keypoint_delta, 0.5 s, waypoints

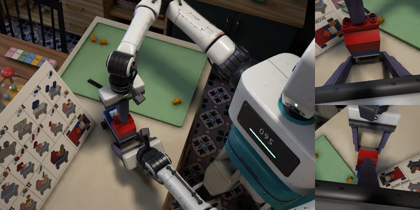R -58 970 643, 0 100 0, -87 0 -50, 0. L -48 1091 627, -39 64 66, 86 0 51, 89. Base. Camera 1110, 4 81 59, 100 -5 0

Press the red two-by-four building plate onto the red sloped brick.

R499516500504500503496500498 L500499501491500494508500504 B499500500
